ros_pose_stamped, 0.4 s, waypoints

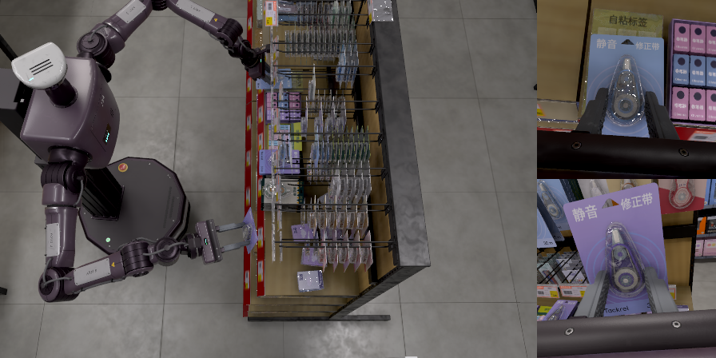R 614 -357 1216, 92 35 -18, 33 -94 -11, 40. L 639 370 893, 54 5 -84, 9 -100 0, 40. Base. Camera 689 -689 2490, -1 37 -93, 100 8 2
right_pose: {position: {x: 0.6140, y: -0.3565, z: 1.2162}, orientation: {x: -0.762, y: -0.095, z: -0.622, w: 0.151}}
right_gripper: {position: 0.0398}
left_pose: {position: {x: 0.6393, y: 0.3698, z: 0.8930}, orientation: {x: -0.958, y: -0.042, z: -0.283, w: 0.011}}
left_gripper: {position: 0.0395}
base: {forward: 0.0000, left: 0.0000, turn_left: 0.000}

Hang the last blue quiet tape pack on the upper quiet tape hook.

right_pose: {position: {x: 0.6126, y: -0.3565, z: 1.2169}, orientation: {x: -0.762, y: -0.095, z: -0.622, w: 0.151}}
right_gripper: {position: 0.0333}
left_pose: {position: {x: 0.5489, y: 0.3086, z: 0.9721}, orientation: {x: -0.932, y: 0.028, z: -0.361, w: -0.017}}
left_gripper: {position: 0.0336}
base: {forward: 0.0000, left: -0.0001, turn_left: 0.000}
